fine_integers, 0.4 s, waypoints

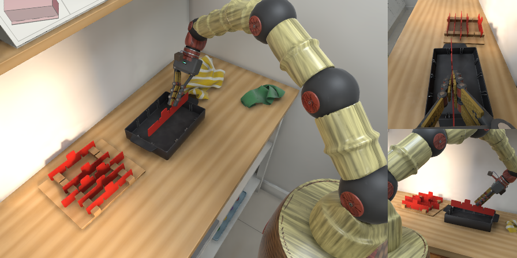R 713 -163 124, -4 61 -79, 100 7 1, 2. Camera 145 492 927, 39 -54 -74, -80 -60 1
71299,-16274,12447,-17621,-19047,-6152,215

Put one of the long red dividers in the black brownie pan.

69466,-15563,12402,-17618,-19052,-6164,0
